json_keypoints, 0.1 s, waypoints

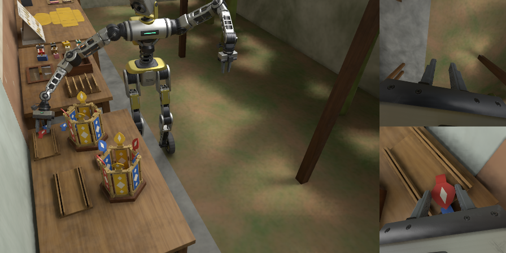R 347 -736 34, 60 -24 -76, -38 -92 -1, 53. L 452 393 340, 1 0 -100, -7 100 0, 30. Base. Camera 1920 -434 1233, -72 30 -63, 34 94 5
{"right": {"points": [275.3, -707.3, 125.6, 360.9, -702.5, 34.1, 333.1, -770.1, 33.7]}, "left": {"points": [451.2, 392.7, 459.6, 450.3, 417.8, 339.7, 453.8, 368.3, 339.6]}, "base": [0.0, 0.0, 0.000]}

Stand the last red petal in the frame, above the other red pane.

{"right": {"points": [275.5, -707.1, 135.8, 360.1, -704.5, 44.2, 334.1, -767.6, 43.9]}, "left": {"points": [451.9, 392.8, 459.5, 450.9, 417.2, 339.5, 454.1, 367.7, 339.6]}, "base": [0.0, 0.0, 0.001]}
